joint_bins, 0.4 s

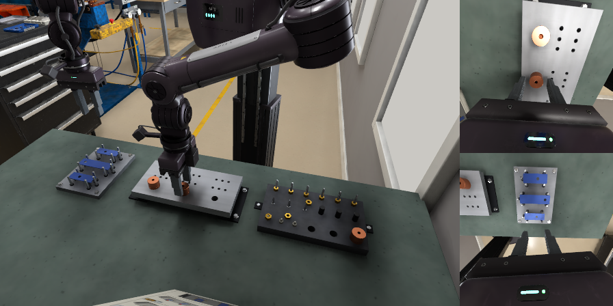R joints 119 62 -128 120 -73 5 124, 403 -284 183, 0 0 -100, 34 -94 0, 34. L joints 86 17 -110 94 -69 -6 90, 431 38 69, 0 0 -100, -97 -23 0, 44. Torso joints 836. Base. Camera 824 395 571, -69 -38 -61, -49 87 0

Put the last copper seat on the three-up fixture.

128 128 128 128 128 128 128 79 137 140 134 144 119 132 131 103 128 128 128 128
